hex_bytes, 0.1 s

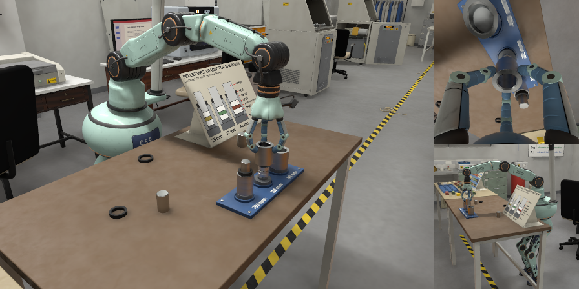R 137 379 879, 0 100 1, -5 1 -100, 45, tips 0 -29 146, 27 15 146, -28 15 146. Base. Camera 511, 0 39 92, 100 0 0

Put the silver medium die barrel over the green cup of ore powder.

80B7FC82C800800800C9E800800800800800800800800800800800800
